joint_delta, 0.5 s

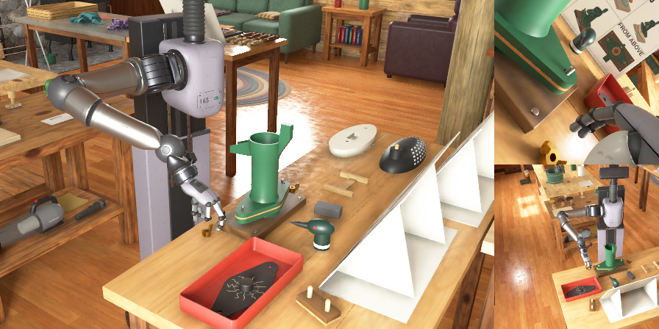R joints 116 81 42 120 -117 -35 30, 451 -243 42, 0 0 -100, 94 35 0, 56, tips 13 6 105, 19 72 106, 5 77 105, -9 34 56. Torso joints 726. Base. Camera 1395 -892 712, -71 58 -41, 63 78 2

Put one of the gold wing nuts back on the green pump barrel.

R455468484474441553555482t500511499i500491499m500488499r500500499 B500500500
